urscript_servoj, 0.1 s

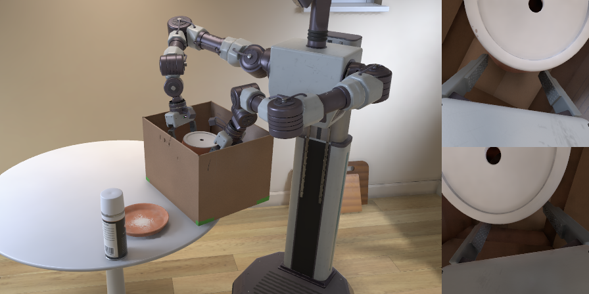R joints 30 102 -46 136 -62 7 -141, 260 -390 155, 2 25 -97, 100 -2 1, 104. L joints 83 -17 -96 110 -65 -23 -64, 266 -244 145, 0 -45 -89, -100 7 -4, 104. Torso joints 708. Camera 1520 605 905, -75 -50 -42, -56 83 3
servoj([0.5158, 1.7831, -0.8085, 2.3659, -1.0741, 0.1147, -2.4636]) # right
rq_move(0) # right
servoj([1.4541, -0.2954, -1.6723, 1.9158, -1.1398, -0.4008, -1.1120]) # left
rq_move(0) # left
set_torso([0.708])

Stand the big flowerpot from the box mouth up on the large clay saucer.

servoj([0.5428, 1.8197, -0.7850, 2.3810, -1.0469, 0.2215, -2.4340]) # right
servoj([1.4827, -0.2989, -1.6230, 1.9455, -1.1351, -0.4246, -1.0527]) # left
